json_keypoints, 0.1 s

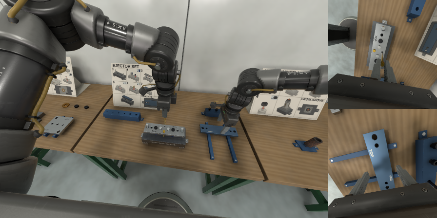R 519 -283 72, 0 0 -100, 100 -5 0, 76. L 466 31 202, 0 0 -100, 100 -5 0, 11. Base. Camera 130 6 578, 69 6 -72, 9 -100 0
{"right": {"points": [518.9, -283.0, 191.8, 470.9, -280.7, 71.8, 566.7, -285.5, 71.8]}, "left": {"points": [466.3, 30.7, 321.6, 481.9, 30.2, 201.6, 451.0, 31.9, 201.5]}, "base": [0.0, 0.0, 0.000]}

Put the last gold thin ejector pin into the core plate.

{"right": {"points": [519.0, -282.6, 192.0, 471.0, -280.4, 72.0, 566.8, -285.2, 71.9]}, "left": {"points": [466.4, 30.9, 313.4, 480.9, 30.2, 193.4, 452.5, 31.7, 193.4]}}
